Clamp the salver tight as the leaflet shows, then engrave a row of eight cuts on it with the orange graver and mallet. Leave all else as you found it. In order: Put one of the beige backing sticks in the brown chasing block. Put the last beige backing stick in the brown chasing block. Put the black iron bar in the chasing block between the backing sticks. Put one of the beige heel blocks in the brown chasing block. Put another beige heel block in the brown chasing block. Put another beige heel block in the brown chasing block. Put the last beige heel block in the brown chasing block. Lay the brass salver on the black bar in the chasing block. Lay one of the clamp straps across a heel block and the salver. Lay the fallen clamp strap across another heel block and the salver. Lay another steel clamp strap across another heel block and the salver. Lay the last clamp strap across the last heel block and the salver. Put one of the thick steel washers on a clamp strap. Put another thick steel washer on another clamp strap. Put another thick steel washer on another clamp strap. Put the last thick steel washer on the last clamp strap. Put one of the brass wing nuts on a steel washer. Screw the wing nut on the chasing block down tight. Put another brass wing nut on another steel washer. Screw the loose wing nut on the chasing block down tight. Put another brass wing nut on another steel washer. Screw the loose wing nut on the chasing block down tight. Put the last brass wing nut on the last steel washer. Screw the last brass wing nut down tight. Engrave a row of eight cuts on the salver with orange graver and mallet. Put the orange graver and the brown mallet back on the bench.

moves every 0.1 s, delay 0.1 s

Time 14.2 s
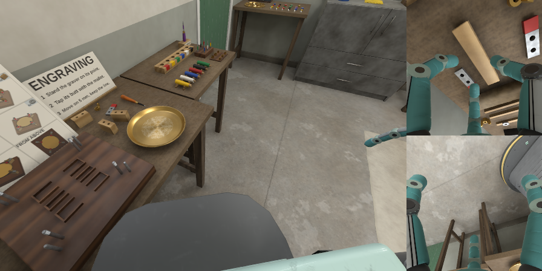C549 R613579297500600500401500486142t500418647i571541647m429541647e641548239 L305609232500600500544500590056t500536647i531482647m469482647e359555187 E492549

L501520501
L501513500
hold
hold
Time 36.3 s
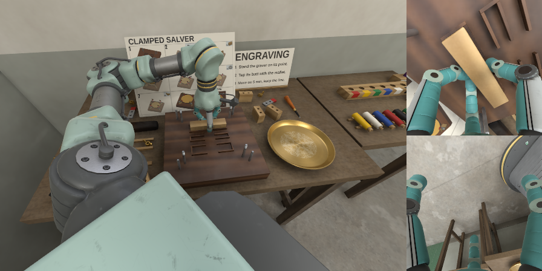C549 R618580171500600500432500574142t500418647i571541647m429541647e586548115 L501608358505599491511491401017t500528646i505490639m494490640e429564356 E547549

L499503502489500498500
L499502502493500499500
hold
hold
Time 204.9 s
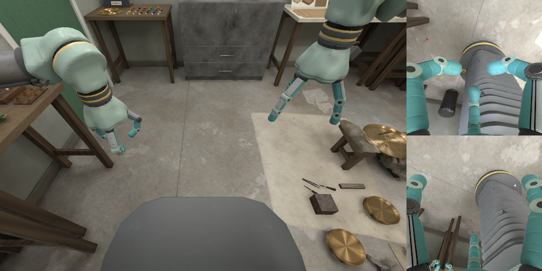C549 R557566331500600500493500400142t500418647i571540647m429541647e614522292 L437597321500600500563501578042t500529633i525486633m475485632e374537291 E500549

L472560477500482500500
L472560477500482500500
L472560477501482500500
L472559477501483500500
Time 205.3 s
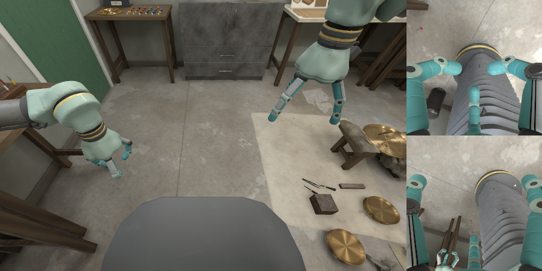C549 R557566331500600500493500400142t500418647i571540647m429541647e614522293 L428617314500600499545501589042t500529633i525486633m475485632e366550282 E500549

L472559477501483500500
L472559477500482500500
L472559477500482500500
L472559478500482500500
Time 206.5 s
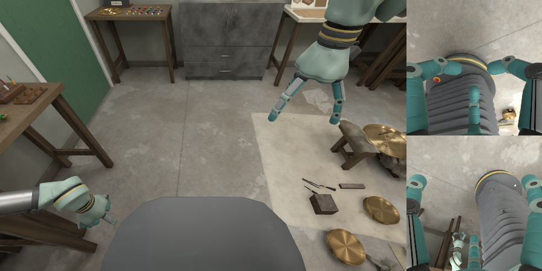C549 R557566331500600500493500400142t500418647i571540647m429541647e614522293 L400678292500600499485501599042t500529633i525486633m475485632e358573259 E500549

L481556466501481500500
L484555462500481500500e506526492
L487553458500481500500
L491552455500481500500
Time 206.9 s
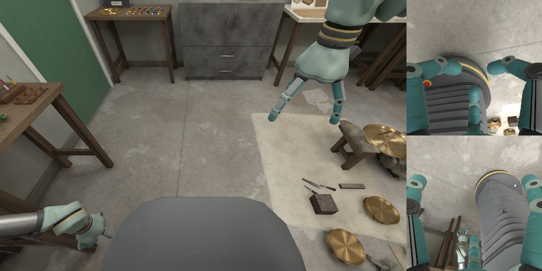C549 R557566331500600500493500400142t500418647i571540647m429541647e614522293 L395697280500600500464500593042t500529633i525486633m475485632e360582256 E500549

L493549453501482500500
L497541456501484500500
L499533461501487501500
L501528467500488500500e508524476
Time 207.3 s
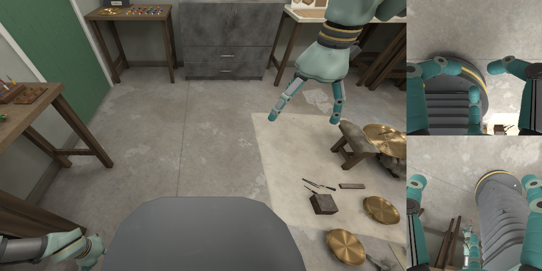C549 R557566331500600500493500400142t500418647i571540647m429541647e614522293 L393712266500600500447500585042t500529633i525486633m475485632e363592250 E500549

L502526469500489500500e509526463
L502525469500490500500e510527451
L501524467500490500500e513528443
L500524466500489501500e517527441
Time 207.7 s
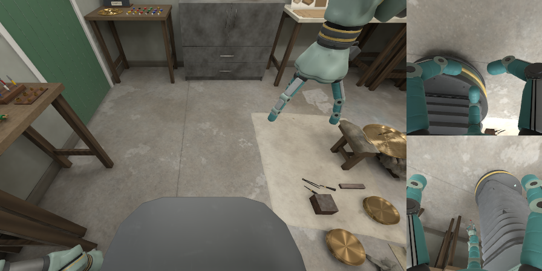C549 R557566331500600500493500400142t500418647i571540647m429541647e614522293 L394721256501600500437501578042t500529633i525486633m475485632e366601236 E500549

L500528461500487501500e525530436
L500533455501486501500e532531437
L500533455501486501500e532527447
L500527460501488501500e527520462
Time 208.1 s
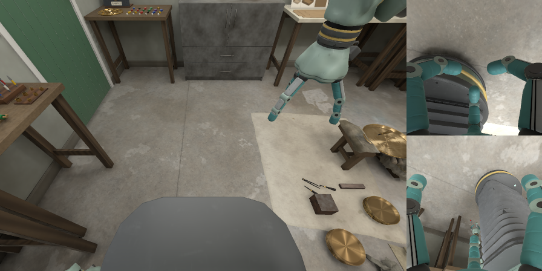C549 R557566331500600500493500400142t500418647i571540647m429541647e614522293 L394732243500600500426500567042t500529633i525486633m475485632e375610217 E500549

L500517474500492501500e518512479
L501508486
L501502495500498500500
L500500499
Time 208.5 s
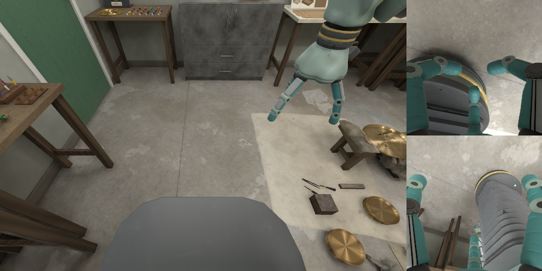C549 R557567332500600500493500400142t500418647i571540647m429541647e614522293 L394736236500600500422500562042t500529633i525486633m475485632e379614211 E500549

hold
hold
L501499500
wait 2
R500501499 L500501500
R500505499e499507501 L500505500e500506500
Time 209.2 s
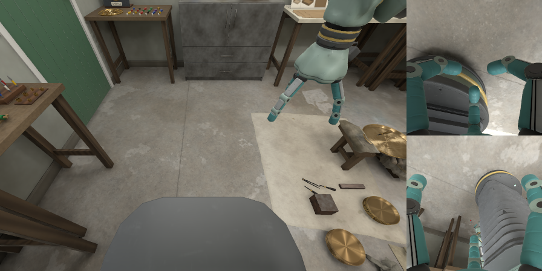C549 R557567331500600500493500400142t500418647i571540647m429541647e614522293 L394737236500600500421500562042t500529633i525486633m475485632e379614211 E500549

R500511499e499513501 L500511500e499512500
R501517499e499519500 L500517499e499519500
R501522499e499523500 L500522499e499523500
R501527499e500527501 L500527499e501528501
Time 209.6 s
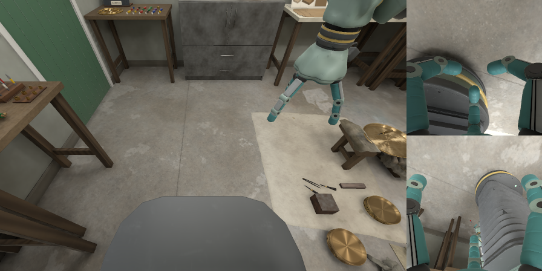C549 R557567332500600500493500400142t500418647i571540647m429541647e614523293 L394737236500600500421500562042t500529633i525486633m475485632e379615211 E500549

R500531499e500530501 L500531500e503531502
R500531499e500531501 L500531500e503531502
R500529499e500529501 L500529500e501529501
R500528499e500529501 L500528500e501529501
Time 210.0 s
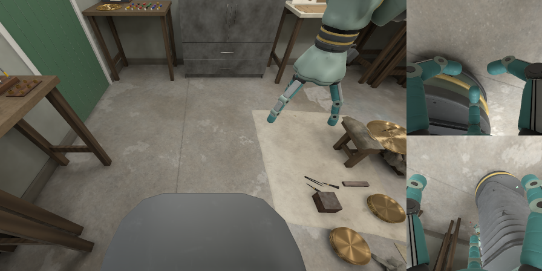C549 R557568332500600500493500400142t500418647i571540647m429541647e614524294 L394738236500600500421500562042t500529633i525486633m475485632e380616212 E500549

R500526499e500528501 L500526500e500527500
R501525499e500527501 L500525500e499526500
R501525499e500527500 L500525500e499527500
R501527499e500528500 L500527499e500528500
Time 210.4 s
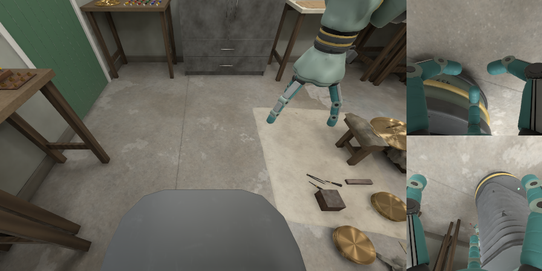C549 R557568332500600500493500400142t500418647i571540647m429541647e614524294 L394738236500600500421500562042t500529633i525486633m475485632e380616212 E500549

R500526499e499528501 L500527499e500528500
R500527499e499528501 L500527499e500528500
R500526499e499527501 L500526500e499527500
R500527499e500528500 L500526500e499528500
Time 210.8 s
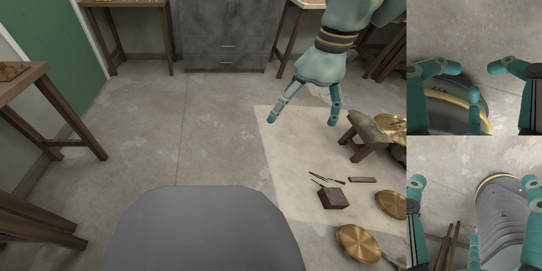C549 R557568332500600500493500400142t500418647i571540647m429541647e614524294 L394738236500600500421500562042t500529633i525486633m475485632e380616212 E500549

R500527499e500529500 L500527500e499528501
R500527499e500529501 L500527500e500528501
R500527499e500528501 L500527500e501528501
R501524499e500526500 L500525500e500526500
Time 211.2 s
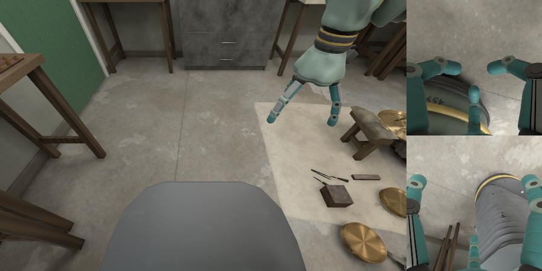C549 R557568332500600500493500400142t500418647i571540647m429541647e614524294 L394738236500600500421500562042t500529633i525486633m475485632e380616212 E500549

R501525499e500526500 L500525500e500526500
R501525499e500526500 L500525500e500526500
R500525499e499526501 L500525500e500526500
R500524499e499526501 L500525500e499526500
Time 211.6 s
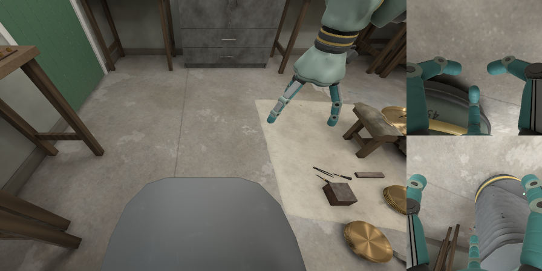C549 R557568332500600500493500400142t500418647i571540647m429541647e614524294 L394738236500600500421500562042t500529633i525486633m475485632e380616212 E500549

R500524499e499527501 L500524499e499526500
R500522499e499525500 L500523499e498524500
R500519499e499522500 L500519499e496521499
R500514499e499517500 L500514500e496516499
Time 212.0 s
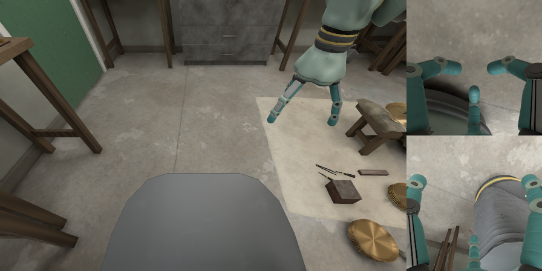C549 R557568332500600500493500400142t500418647i571540647m429541647e614524294 L394738236500600500421500562042t500529633i525486633m475485632e380615212 E500549

R500508499 L500508500e497510499
hold
hold
hold
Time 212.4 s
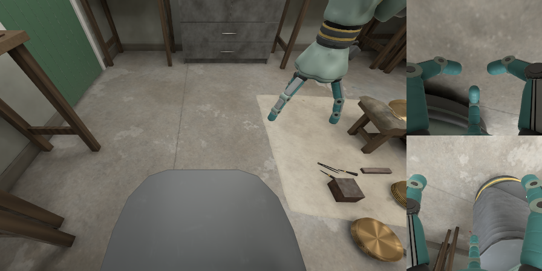C549 R557566332500600500493500400142t500418647i571540647m429541647e613522293 L394736236500600500421500562042t500529633i525486633m475485632e379613211 E500549

hold
E508499
E529496
E559491
E592486
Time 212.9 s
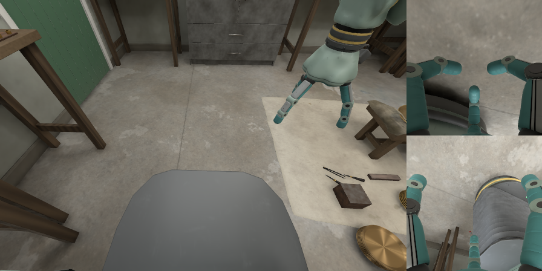C548 R567567325500600500483500402142t500418647i571540647m429541647e619522281 L395737246500600500428500569042t500529633i525486633m475485632e378614223 E506548

E620481
E641478
E652476
E652477
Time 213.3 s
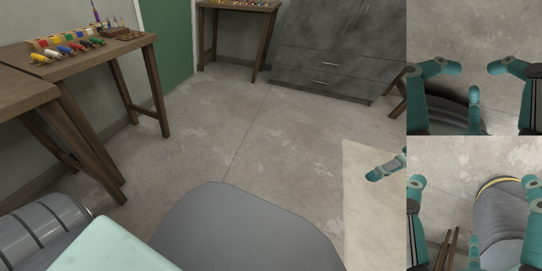C543 R607569272500600500433500426142t500418647i571540647m429541647e629524207 L420738296500600500476500597042t500529633i525486633m475485632e393616286 E538543

E640478
R500499499 E619482
E590486
E555492
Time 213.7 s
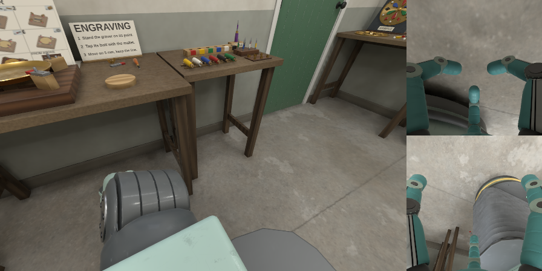C538 R614571207500600500404500471142t500418647i571540647m429541647e599526140 L467740325500600500530500595042t500529633i525486633m475485632e439618330 E569538

hold
hold
hold
hold
